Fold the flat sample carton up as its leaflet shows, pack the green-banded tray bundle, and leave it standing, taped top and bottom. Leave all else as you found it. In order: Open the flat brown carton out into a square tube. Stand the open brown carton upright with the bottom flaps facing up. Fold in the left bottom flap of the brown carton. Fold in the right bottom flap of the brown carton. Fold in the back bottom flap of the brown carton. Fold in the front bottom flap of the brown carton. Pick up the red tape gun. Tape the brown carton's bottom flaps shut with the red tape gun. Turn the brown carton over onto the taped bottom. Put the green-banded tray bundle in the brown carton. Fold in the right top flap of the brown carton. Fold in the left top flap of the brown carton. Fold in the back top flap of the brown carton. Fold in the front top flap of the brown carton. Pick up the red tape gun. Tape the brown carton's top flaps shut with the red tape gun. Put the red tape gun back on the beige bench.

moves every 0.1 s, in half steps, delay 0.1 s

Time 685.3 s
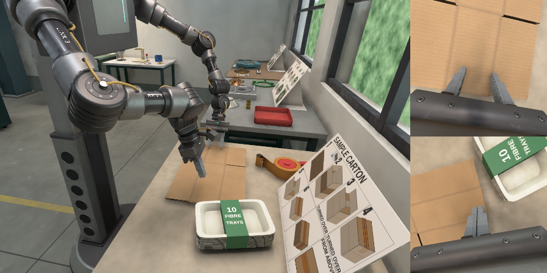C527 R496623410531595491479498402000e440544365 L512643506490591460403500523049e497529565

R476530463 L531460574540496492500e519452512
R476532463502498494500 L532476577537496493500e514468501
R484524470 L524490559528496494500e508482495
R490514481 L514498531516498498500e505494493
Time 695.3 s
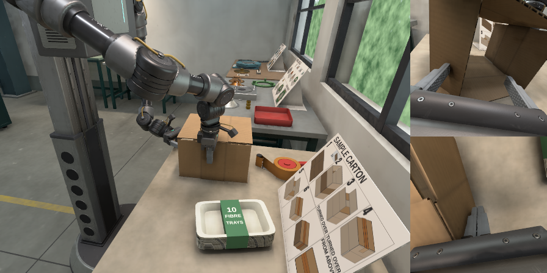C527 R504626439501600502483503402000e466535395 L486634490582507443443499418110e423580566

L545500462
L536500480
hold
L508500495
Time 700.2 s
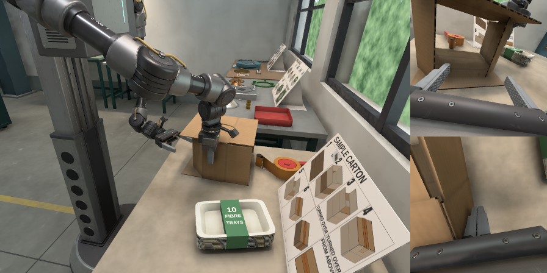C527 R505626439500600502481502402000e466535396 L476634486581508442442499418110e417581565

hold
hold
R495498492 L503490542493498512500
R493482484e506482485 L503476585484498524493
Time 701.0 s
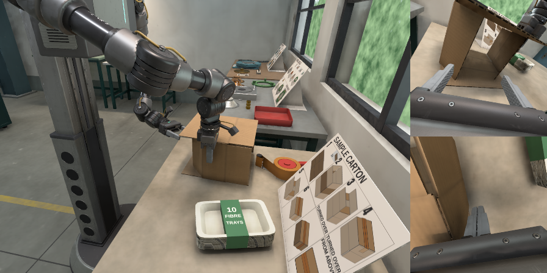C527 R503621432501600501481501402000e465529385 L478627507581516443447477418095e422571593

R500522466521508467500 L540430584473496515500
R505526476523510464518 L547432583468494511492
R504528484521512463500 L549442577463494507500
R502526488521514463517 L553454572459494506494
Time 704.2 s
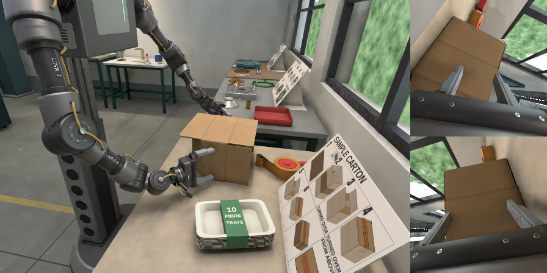C527 R507625437584500554500600500110e412572386 L528617516544513411521402496061e457557596

hold
hold
hold
R502502507 L492498476
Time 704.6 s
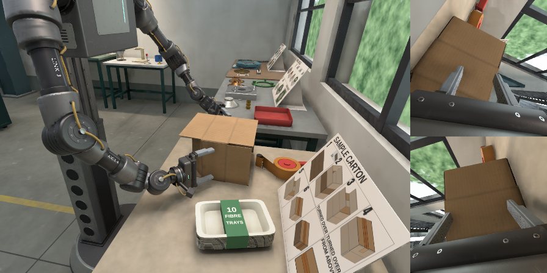C527 R507625437584500554500600500110e412572386 L527617516544513411521402496061e457557597

R504504517 L486498454
R506504524 L484498449
R507502522 L490498464
R504500517 L495500479
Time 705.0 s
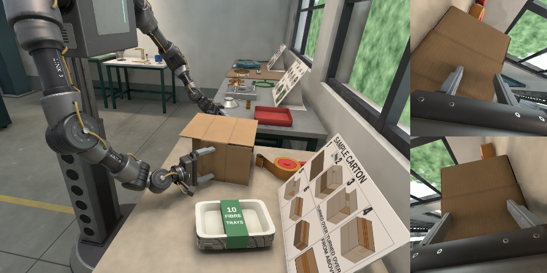C527 R508626440584500554500600501110e413573389 L525617508544513411521402496061e457558595

R503496514499498502500 L495496485501498503500
R506476507501492513500 L489476483503494514500
R510452502505486526500e525450409 L480454479505488526500
R510444497507480533500e532434395 L474446479502486533500
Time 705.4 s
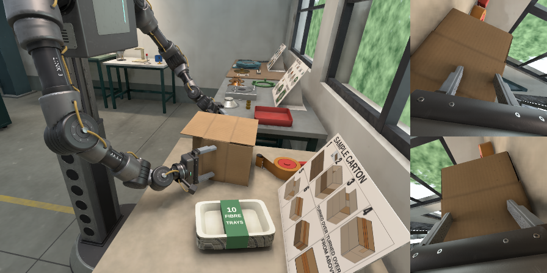C527 R509622439582505557492600502110e414569381 L524613508548520414528404493061e456555600

R503452499506478534500 L469452479501486535500
R502460501505478536500 L469460479501484537500
R500462500503480536500 L471462480501484537500
R500466500503478537500 L467468479498484538500
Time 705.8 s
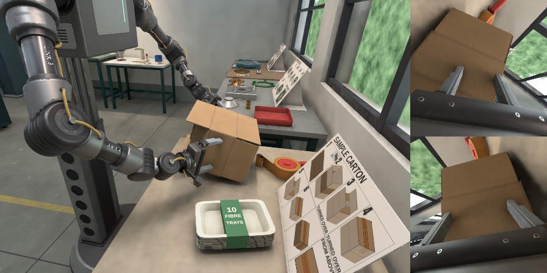C527 R510614437572521566469595504110e419556365 L518606506551535421551414494061e455550608

R496470499501478537500 L467470479497484535500
R494474498501478537500 L464474477496484537500e506490507
R493476497499478536500 L464478475494482536500e508492501
R493478497499478536500 L463484475494482536500
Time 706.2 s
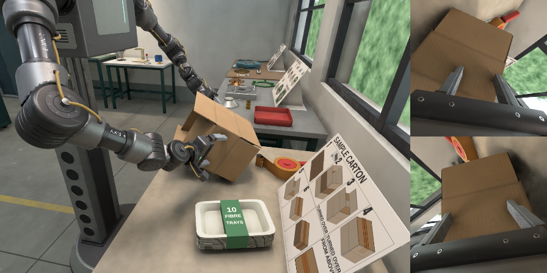C527 R509609434557536574446584500110e425545356 L512602504549548427570429501061e455547610

R492482499499478536500 L463488473493482536500
R492486499497478535500 L464490475493482536500
R491488501497478535500 L464492475491482535500
R493494502494478536500 L464494475491482535500
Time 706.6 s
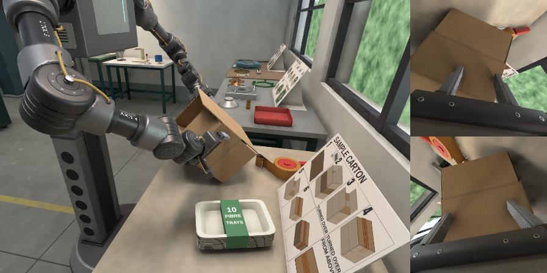C527 R508606431538548579428569492110e433536354 L504601501545558432584447511061e456547610

R490498503494478536500 L463498475489482534500
R490500503494478536500 L463502473488480536500
R488502504493478536500 L463508475486480535500
R489506506491478535500 L464510475486480535500
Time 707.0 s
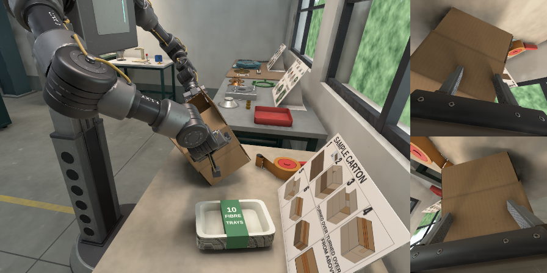C527 R507606429516558580416550480110e444529358 L496602498538564434592469523061e457548608

R491508507491478535500 L464514475485482533500
R490512509491478535500 L466518476485480533500
R491514512491478535500 L467524479482480534500
R491518512488478536500 L467526479482480534500
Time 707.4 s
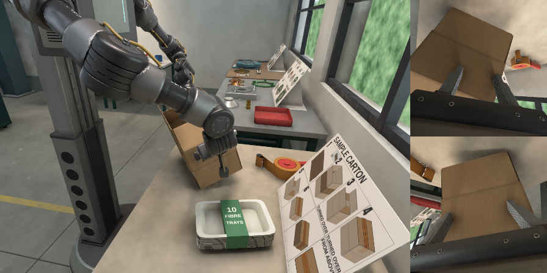C527 R506608428492564576410528467110e458524369 L489606496531567433593493535061e456550606

R493522512486478535500 L470528478481480531500
R495534513485480533500e566514656 L472538478482480530500
R499542514487482529500e541546666 L474548479482480530500
R501530515490484520500e513550621 L484538485486484520500
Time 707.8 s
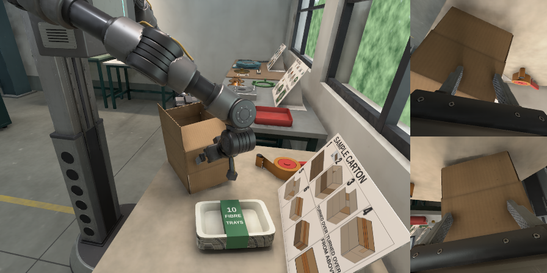C527 R507615427470567568410504456110e471526396 L482613493524566429588517545061e452554604

R499514513e499532562 L493520491
R500504500e495516519 L495506502
R503500486e493516506 L490498513
R513482473e501494487 L485482528
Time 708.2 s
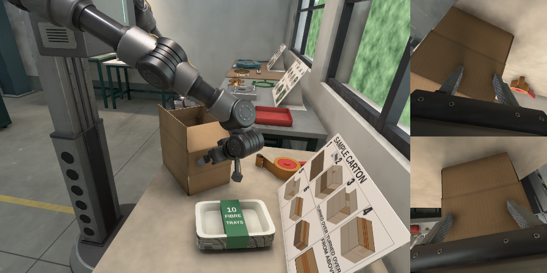C527 R508616427465567565412500452110e471531404 L480615494524565427585521547061e449555605

R519462467e509472471 L482464536
R517464472e508472473 L485466528
Re502488488 L490482513
R500496496 L497496501
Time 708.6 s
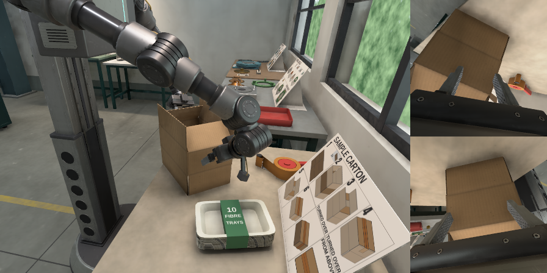C527 R510611423464567565413500451110e472527400 L477610499524565428585521548061e447551611

hold
hold
hold
hold
